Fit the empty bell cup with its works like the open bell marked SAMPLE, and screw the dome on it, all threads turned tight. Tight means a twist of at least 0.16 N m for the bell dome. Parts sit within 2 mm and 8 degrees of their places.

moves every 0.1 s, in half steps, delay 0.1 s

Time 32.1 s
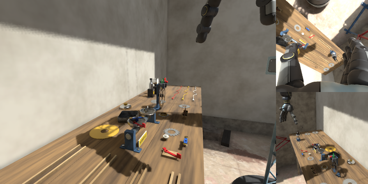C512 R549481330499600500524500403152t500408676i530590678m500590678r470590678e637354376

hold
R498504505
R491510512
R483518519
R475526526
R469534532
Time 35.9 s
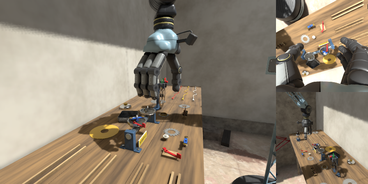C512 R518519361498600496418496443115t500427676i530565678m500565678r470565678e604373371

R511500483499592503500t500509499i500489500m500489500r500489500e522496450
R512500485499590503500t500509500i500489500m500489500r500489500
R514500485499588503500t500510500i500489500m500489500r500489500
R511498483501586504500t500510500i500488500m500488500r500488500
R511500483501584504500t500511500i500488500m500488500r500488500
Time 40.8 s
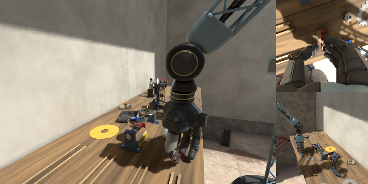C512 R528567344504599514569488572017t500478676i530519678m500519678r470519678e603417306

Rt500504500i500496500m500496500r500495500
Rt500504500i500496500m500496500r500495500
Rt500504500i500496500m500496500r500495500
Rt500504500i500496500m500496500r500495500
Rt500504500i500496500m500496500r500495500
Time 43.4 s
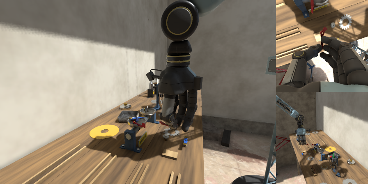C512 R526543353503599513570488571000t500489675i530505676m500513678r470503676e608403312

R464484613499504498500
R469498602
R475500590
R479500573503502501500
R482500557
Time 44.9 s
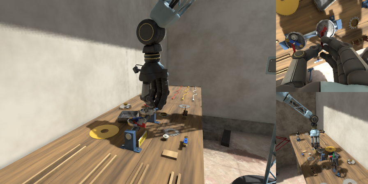C512 R514542391504599514572488568000t500489675i530505676m500513678r470503676e590405332

hold
R500504500
R502510499500498500500
R503512501
R501510502500498500500
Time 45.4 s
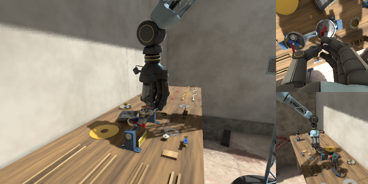C512 R514543391504599514571488569000t500489675i530505676m500513678r470503676e590405332

R500510500498498501500
R502510499498498501500
R502510499500498500500
R500510500
R500512500500498500500
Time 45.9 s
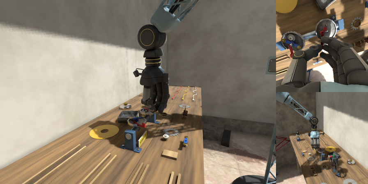C512 R515546391504599513570488570000t500489675i530505676m500513678r470503676e589406333

R501512502
R500510500t500506498i500499500m500488495e496510495
R499510498
R500512500
hold
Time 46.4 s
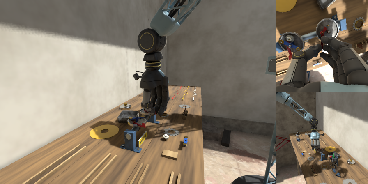C512 R515549391504599513570488571000t500489675i530504676m500512678r470503676e588408332

hold
hold
Rt500504499m500494498
Rt500501500m500499500
Rt500499500i500501500m500501500r500501500
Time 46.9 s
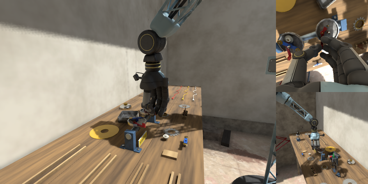C512 R515550391504599513570488571001t500488676i530504676m500512678r470503676e587409332

hold
Rt500499499i500502500m500501499r500502500
Rt500499499i500502500r500502500
Rt500495499i500505500m500504499r500505500
Rt500491500i500511501m500507500r500512501
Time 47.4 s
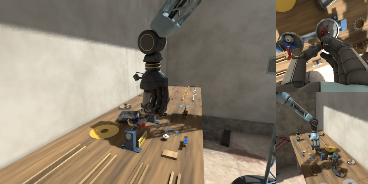C512 R515550391504599513570488571004t500487675i530506676m500514678r470505676e587409332

Rt500492501i500511502r500512502
Rt500495501i500509502m500503501r500510502
hold
Ri500503501m500499500
R500496500
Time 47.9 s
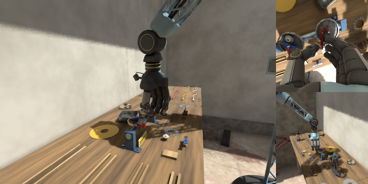C512 R515550391504599513570488571018t500479676i530518678m500520678r470518678e587409332

R500488500r500501500
R500478500
R500466500496502501500
R501462502491506503500
R501462504487510505500
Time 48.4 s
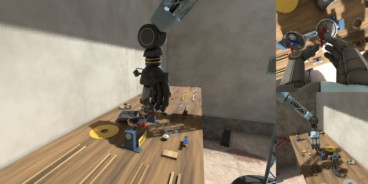C512 R515544391503599511571490570018t500479676i530519678m500520678r470519678e589406333

R501468504484510503500
R501474502486508503500
R501484502491506503500
R500494500
hold
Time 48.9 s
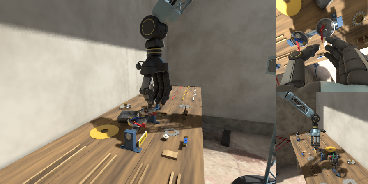C512 R515537391500600500576500565018t500479676i530519678m500520678r470519678e591397341

hold
hold
Rt500497501i500504501m500502501r500504502
Rt500481506i500528506m500518505r500528506
Rt500456507i500564501m500543506r500564501
Rt500438501i500590483m500558501r500590483
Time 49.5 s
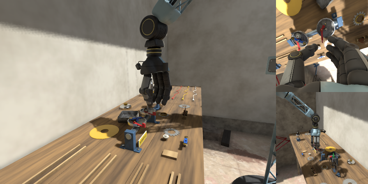C512 R515537391500600500576500565037t500470679i530535683m500530682r470535683e591397342

Rt500445495i500575475m500552495r500575475
Rt500464492m500532493
Ri500516488r500518486
Ri500507494
hold
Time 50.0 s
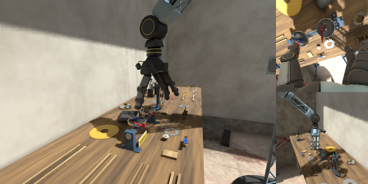C512 R515537391500600500576500565152t500409677i530621660m500589679r470622659e591397342

R502500495500498500500t500502500m500498500
R509500484500494500500t500506500m500494500
R517504471500490500500t500509500m500491500
R525510457500488500500t500510499m500490499
R531526449500486500500t500510499m500490499
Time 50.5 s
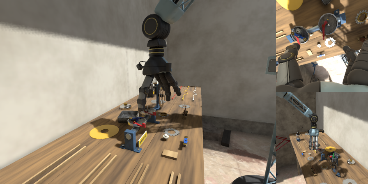C512 R517538387500600500572500569143t500416677i530625657m500582679r470625657e593395340

R531546444500484500500t500508500m500490500
R528562452499486498500t500507500m500490500
R518568468499490498500t500506500m500489500e483530487
R510562486500494500500t500507500m500488500e478532493
R504546494t500507499m500488500e480526498
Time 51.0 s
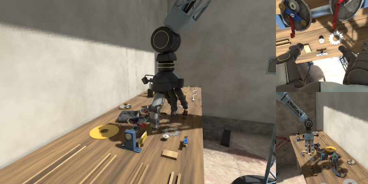C512 R524553375500600500563500577115t500427676i530625657m500565678r470625657e593399335

R501532497498500501500t500508499m500489500e485518501
R500520500t500508500m500489500
R501514502t500508500m500489498
R500512500t500509500m500488493
R500512500t500510500m500488488
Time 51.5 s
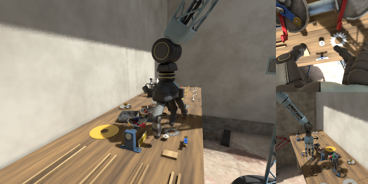C512 R524560374500600500563500578087t500438676i530625657m500548677r470625657e589404335

R500512500t500510500m500489485
R502508499t500509500m500490489
Rt500509496m500491494
R500500500t500510491m500490498
Rt500511486m500490499
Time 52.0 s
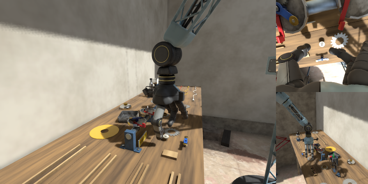C512 R524562374500600499563500578055t500452674i530625657m500530660r470625657e588405335

Rt500511485m500489500
Rt500510490m500495500
Rt500508495m500495500
Rt500507499
Rt500506500
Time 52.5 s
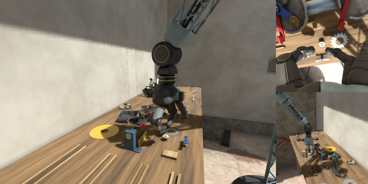C512 R524562374500600499563500578028t500468657i530625657m500519660r470625657e588405336

Rt500505501
Rt500506500
Rt500506500
Rt500506500
R500504500t500505500
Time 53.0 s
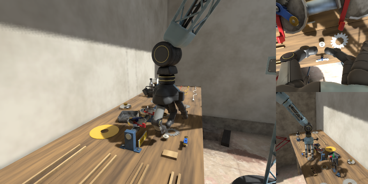C512 R524562374500600500563500578018t500476658i530625657m500517660r470625657e588405336

R500514500t500500499m500499500
R503522501t500501498i500498502m500496498r500497503
R503524501t500502500i500499500m500499500r500501500
R502522499t500501500m500499500r500500501
R500520500t500500501i500501499m500502501r500501499
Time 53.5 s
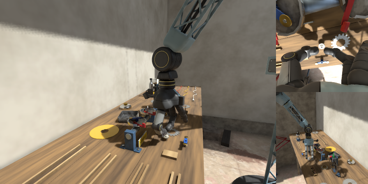C512 R524567374500600500563500578013t500479657i530623659m500515659r470625657e586407336

R500516500t500501501i500503497
Ri500503497
Rt500502500i500505496
Ri500504496m500499500
Rt500505499m500496500
Rt500505500m500495500
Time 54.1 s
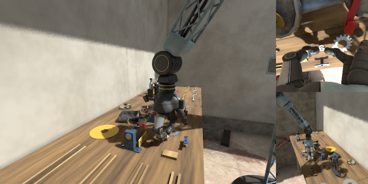C512 R524569374500600500563500578013t500481658i530621660m500517660r470625657e585409336

Ri500504496m500495500
Rt500504500m500495500
Rt500499500m500499500
Rt500501498i500504496m500497498r500498502
Rt500503497i500501499m500494496r500493506
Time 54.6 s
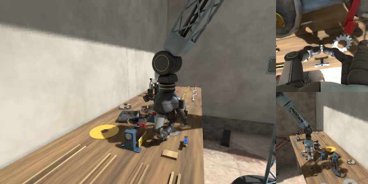C512 R524569374500600499563500578004t500485659i530620661m500512661r470625657e585409336

Rt500504497i500496503m500493496
Ri500494505r500492506
Rt500505497i500494504m500493496r500492506
Ri500496502r500492506
Ri500497502r500492505
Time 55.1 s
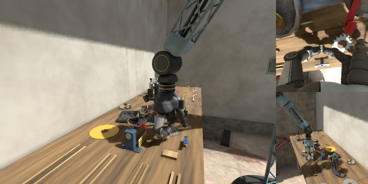C512 R524569374500600499563500578004t500484658i530612668m500512660r470615664e585409336

Ri500493504r500492505
Ri500492505r500492505
Ri500495503r500492505
R500490500i500496502r500492504
R500478500
